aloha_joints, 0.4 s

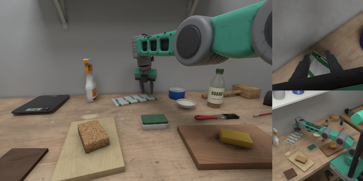R joints -20 68 14 17 33 57 11, 804 148 908, 41 -17 -90, -38 -92 0, 43. Torso joints 529. Camera 47 280 1150, 95 -8 -30, -9 -100 -1
[-0.355, 1.188, 0.240, 0.297, 0.576, 0.993, 0.194, 0.39, 0.529]

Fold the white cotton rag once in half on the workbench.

[-0.350, 1.175, 0.260, 0.326, 0.537, 0.962, 0.225, 0.36, 0.531]
